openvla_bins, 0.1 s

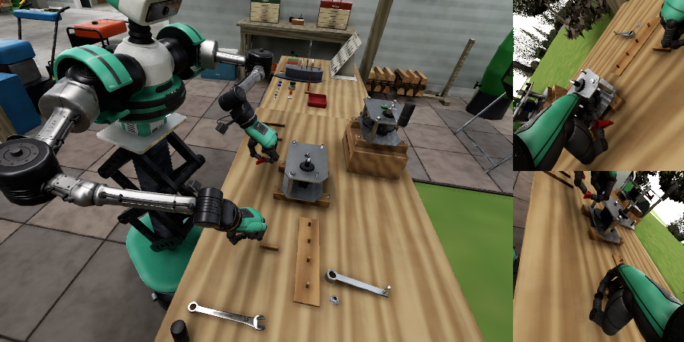R -31 178 682, -5 78 62, 77 -36 52, 4, tips 18 33 106, 18 59 108, 7 45 62, -11 43 56, -22 42 51. L 24 -33 840, 2 68 73, -91 -29 29, 6, tips 18 -32 106, 19 -60 108, 6 -45 63, -10 -42 56, -22 -41 51. Base. Camera 1447, 5 -78 -62

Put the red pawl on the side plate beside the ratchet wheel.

128 127 127 128 128 128 2 128 128 129 128 127 127 128 128 128 128 128 128 128 128 128 128 125 126 127 136 134 0 128 128 128 128 128 128 128 128 128 128 128 128 128 128 128 128 128 128
